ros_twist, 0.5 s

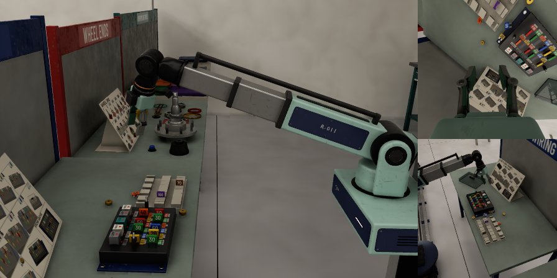R 799 -154 1193, 27 -24 -93, -59 72 -36, 48. Base. Camera 556 1092 1578, 0 -95 -32, -100 -1 2

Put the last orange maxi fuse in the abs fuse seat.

twist: {linear: {x: 0.065, y: -0.199, z: -0.193}, angular: {x: 0.40, y: 0.06, z: -0.60}}
gripper: {position: 0.048}
cmd_vel: {linear: {x: 0.000, y: 0.000}, angular: {z: 0.000}}
